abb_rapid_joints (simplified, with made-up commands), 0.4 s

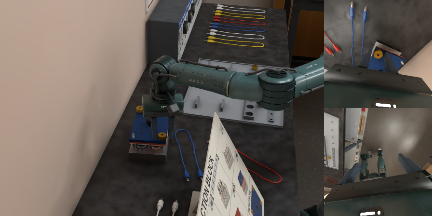R joints 107 40 -70 106 -67 115 -107, 382 -165 327, 0 0 -100, 0 -100 0, 110. L joints 87 110 -91 72 92 -86 127, 184 728 98, 0 0 -100, 25 97 0, 35. Torso joints 406. Base. Camera -882 1143 889, 79 -31 -52, -35 -94 2
T_ROB_R: MoveAbsJ [106.8,40.3,-69.6,105.6,-67.3,115.5,-107.1], v10, fine, tool0;
T_ROB_R: g_MoveTo 110.0;
T_ROB_L: MoveAbsJ [86.6,110.2,-91.3,72.0,92.5,-86.2,127.0], v10, fine, tool0;
T_ROB_L: g_MoveTo 35.1;
Set_torso [405.7];
Set_base [0.0,0.0,0.0];

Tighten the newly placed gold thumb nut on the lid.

T_ROB_L: MoveAbsJ [87.3,110.2,-91.5,72.1,92.1,-86.4,76.5], v10, fine, tool0;
T_ROB_L: g_MoveTo 12.1;
